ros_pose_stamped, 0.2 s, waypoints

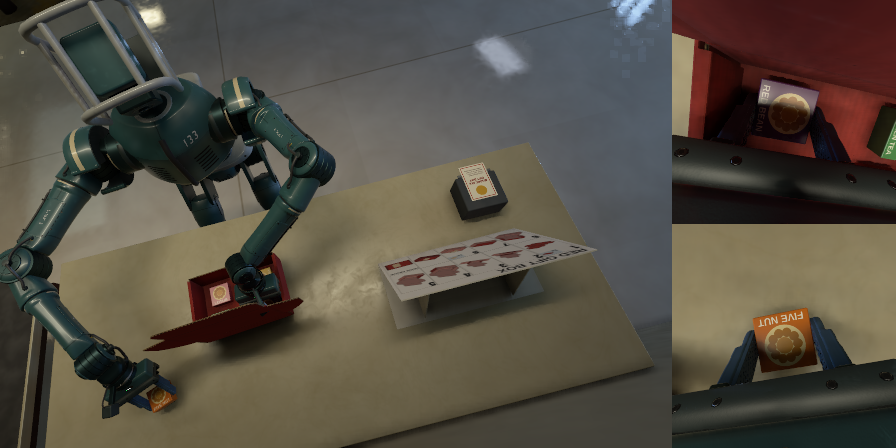R 676 -240 43, 51 15 -85, 29 -96 0, 56. L 535 90 23, 31 -1 -95, -1 -100 0, 55. Base. Camera 742 319 962, -38 3 -93, 31 95 -10
right_pose: {position: {x: 0.6758, y: -0.2403, z: 0.0434}, orientation: {x: -0.950, y: -0.141, z: -0.275, w: 0.039}}
right_gripper: {position: 0.0558}
left_pose: {position: {x: 0.5352, y: 0.0903, z: 0.0227}, orientation: {x: 0.988, y: -0.006, z: 0.157, w: 0.003}}
left_gripper: {position: 0.0554}
base: {forward: 0.0000, left: 0.0000, turn_left: 0.000}

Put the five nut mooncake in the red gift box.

right_pose: {position: {x: 0.6626, y: -0.2403, z: 0.0993}, orientation: {x: -0.951, y: -0.137, z: -0.275, w: 0.038}}
right_gripper: {position: 0.0508}
left_pose: {position: {x: 0.5352, y: 0.0903, z: 0.0285}, orientation: {x: 0.987, y: -0.006, z: 0.158, w: 0.003}}
left_gripper: {position: 0.0704}
